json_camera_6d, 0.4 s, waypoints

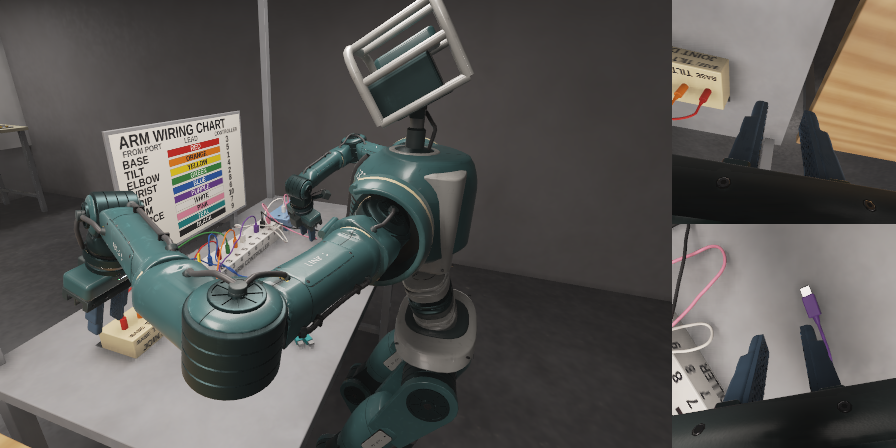R -91 33 1193, 7 66 75, 72 49 -50, 30. L -377 155 599, -34 81 47, -33 36 -87, 30. Base. Camera 598, 3 -92 -39
{"right": {"position": [-0.091, 0.033, 1.193], "rotation": [0.695, -0.570, 0.438, 0.715, 0.488, -0.500], "gripper": 0.030}, "left": {"position": [-0.377, 0.155, 0.599], "rotation": [0.878, 0.456, -0.147, -0.333, 0.359, -0.872], "gripper": 0.030}, "base": [0.000, 0.000, 0.000]}

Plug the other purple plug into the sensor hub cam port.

{"right": {"position": [-0.074, 0.062, 1.199], "rotation": [0.475, -0.752, 0.456, 0.840, 0.233, -0.490], "gripper": 0.030}, "left": {"position": [-0.377, 0.155, 0.599], "rotation": [0.878, 0.456, -0.147, -0.333, 0.359, -0.872], "gripper": 0.030}, "base": [0.000, 0.000, 0.000]}
